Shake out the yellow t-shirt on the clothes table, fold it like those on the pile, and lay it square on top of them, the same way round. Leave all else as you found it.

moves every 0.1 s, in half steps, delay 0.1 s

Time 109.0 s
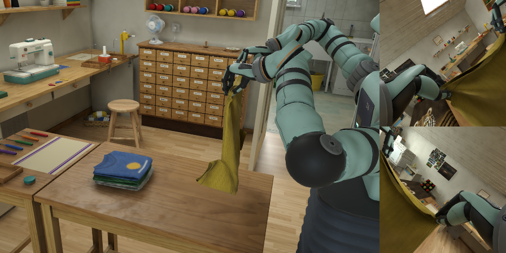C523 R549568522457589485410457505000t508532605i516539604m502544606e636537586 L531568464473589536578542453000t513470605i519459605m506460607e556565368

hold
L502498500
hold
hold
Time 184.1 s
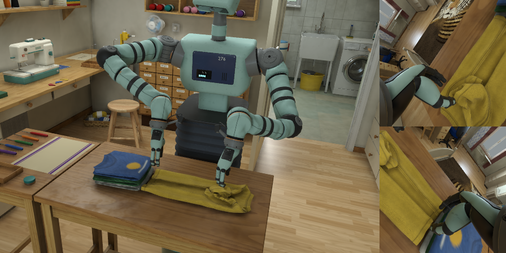C523 R480650515503599516483516403038t513514605i518565606m503564605e424569567 L536648484513596523547473584039t513487605i518435605m503436605e600618533

R503462514488484499500 L458462506498512502500
R503462514488484499500 L454464508498512502500
R503464516486484501500 L447468509498512502500
R505466516486486501500 L441470511498512502500
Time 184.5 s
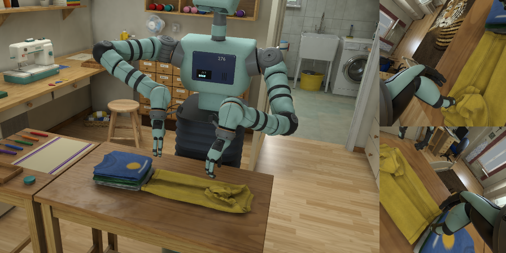C523 R480642517502600506495506400038t513514605i518565606m503564605e419566572 L526641485514597521555475580039t513487605i518435605m503436605e593615530

R505468516488486499500 L435470513498512502500
R505472518488484499500 L431472514498512502500
R507474520486484499500 L425476516498512502500
R507476520486484499500 L419478518498512502500
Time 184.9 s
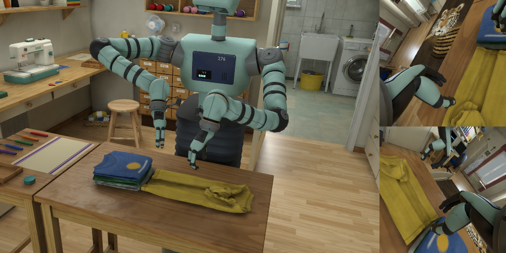C523 R481636521502600496507496400038t513514605i518565606m503564605e415565576 L511635487515597518562476575038t513487605i518435605m503436605e580610527

R507482522488484499500 L415480520498512502500
R507484522488486499500 L413484522498512504500e436462499
R507488520488488499500 L417488522496512504500e440462501
R507492518490488499500 L427490520496510502500
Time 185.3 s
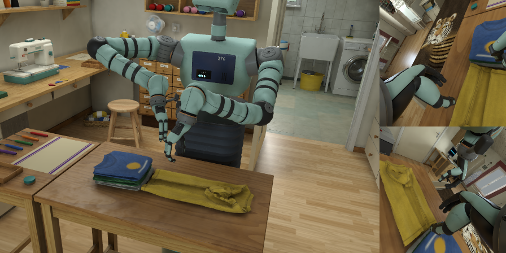C523 R482632525504599486518486403038t513514605i518565606m503564605e412565581 L492632491516597516569478569038t513487605i518435605m503436605e566602527

R505494514492490500500 L439494517498506502500
R505494512494492500500 L449494513498506504500
R506496508496494500500 L463496510
R506496506496496500500 L478496509500502502500
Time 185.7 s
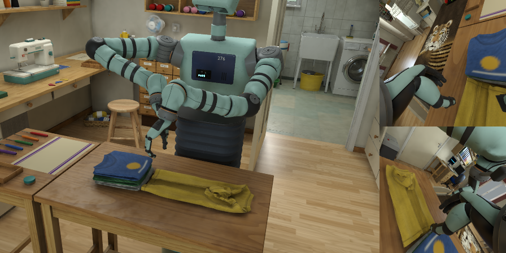C523 R483631527505598481525480405038t513514605i518565606m503564605e410566584 L478631494516598514573479565038t513487605i518435605m503436605e556598530

R504498504 L492496506
L500496502
hold
hold
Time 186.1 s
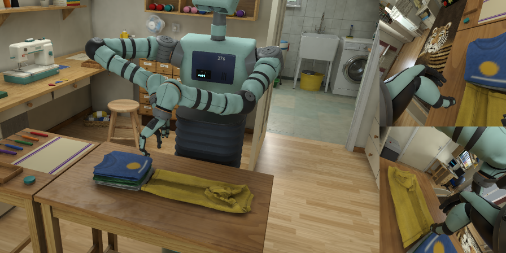C523 R483631528505598480526479406038t513514605i518565606m503564605e410567585 L476631495516598514573479565038t513487605i518435605m503436605e554597530

hold
hold
R504496502 L504496502
L506496502
R504496500
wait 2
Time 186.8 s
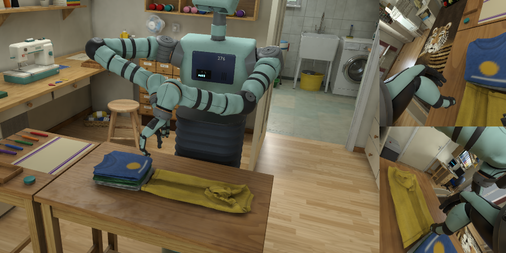C523 R483631528505598480526479406038t513514605i518565606m503564605e410567584 L476631495515598514573479565038t513487605i518435605m503436605e555597530

hold
R504502502 L504502500
R504514502e494544504 L504514500e496520500
R502530500e488584509 L502532502e496544498
R500546500502500500500e488602509 L502546500e496558494
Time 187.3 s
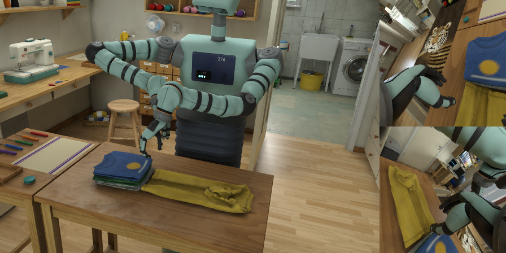C523 R484635528505598480526479406038t513514605i518565606m503564605e409576585 L476635495515598514573479565038t513487605i518435605m503436605e554602530

R500550500e492600508 L502550498e496560494
R502542500e494584504 L502542502e496556494
R504538502e494576502 L504536504502500500500e496552492
R506534504e496572500 L504532502e497550490
